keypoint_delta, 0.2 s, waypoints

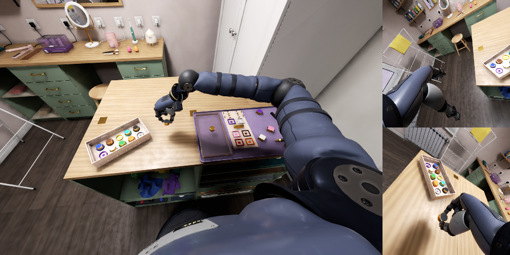R -111 438 390, 0 100 -1, -99 1 15, 10, tips 15 29 125, 15 66 125, 7 44 66, -10 42 59, -21 41 54. L -514 223 73, 0 100 0, 60 0 -80, 96, tips 15 12 123, 21 -106 124, 4 -106 125, -13 -107 122, -28 -104 102. Camera 532, 0 78 62, 100 0 0

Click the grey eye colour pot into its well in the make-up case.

R450500489487501505508500501t500506499i501493498m500500501r500500499l500500500 L500500500500500500500500500
